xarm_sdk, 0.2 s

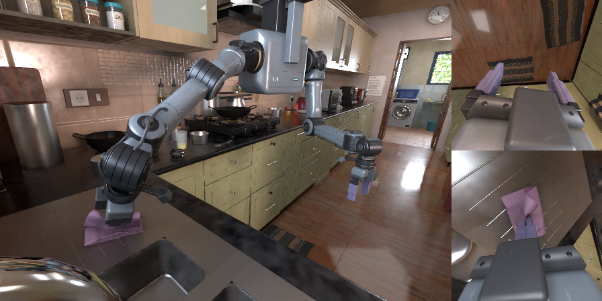R 331 -795 942, -54 -17 -82, -84 18 51, 3. L 453 101 817, 0 0 -100, 0 -100 0, 94. Base. Camera 846 -799 1260, -81 50 -30, 52 85 1
right.set_servo_cartesian([331.1, -794.9, 941.9, 148.2, -14.0, -93.5])
right.set_gripper_position(24)
left.set_servo_cartesian([453.5, 100.9, 816.7, 180.0, 0.0, 0.0])
left.set_gripper_position(850)
base.move(0.0, 0.0, 0.0)

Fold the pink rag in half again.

right.set_servo_cartesian([331.4, -794.7, 942.6, 148.4, -13.9, -93.6])
right.set_gripper_position(0)
left.set_servo_cartesian([453.5, 100.9, 808.7, 180.0, 0.0, 0.0])
base.move(0.0, 0.1, 0.0)
